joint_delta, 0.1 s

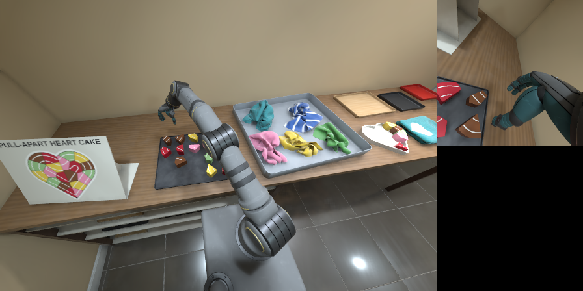R joints -25 55 -7 42 33 56 -48, 610 302 167, 0 0 -100, 53 85 0, 57, tips 12 4 105, 18 74 106, 3 74 105. Torso joints 561. Base. Head -10 52. Camera 14 148 677, 61 -11 -79, -17 -98 0

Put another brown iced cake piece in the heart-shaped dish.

R501499500501501500499500t500500500i499500500m500500500 B500525500
